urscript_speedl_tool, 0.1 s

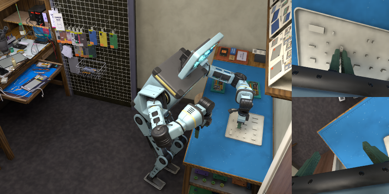R 338 1272 1188, 0 100 0, 61 0 79, 110. L 652 1448 1393, 0 100 0, 36 0 93, 7. Base. Camera 2329, 0 65 76, 100 0 0

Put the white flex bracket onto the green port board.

speedl(in_tool([0.000, 0.000, 0.000, 0.00, 0.00, 0.00]), a=5) # right
rq_move(0) # right
speedl(in_tool([0.001, 0.038, -0.105, 0.00, 0.00, 0.00]), a=5) # left
rq_move(239) # left
set_base([0.000, 0.000, 0.00])
